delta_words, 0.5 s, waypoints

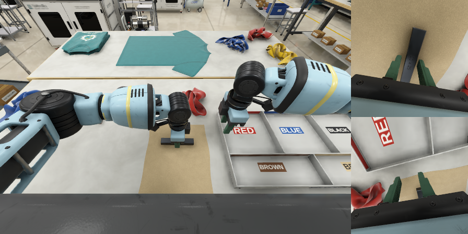R 188 426 292, -1 100 0, -2 0 -100, 40. L 7 516 277, -1 100 0, 1 0 100, 38. Base. Head 0 52. Camera 1360, 0 79 62, 100 0 0

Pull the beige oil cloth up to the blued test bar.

R left 59 down 35 away 37 tipaway 0 close 15 L left 50 up 34 away 44 tipaway 0 close 12 E500500
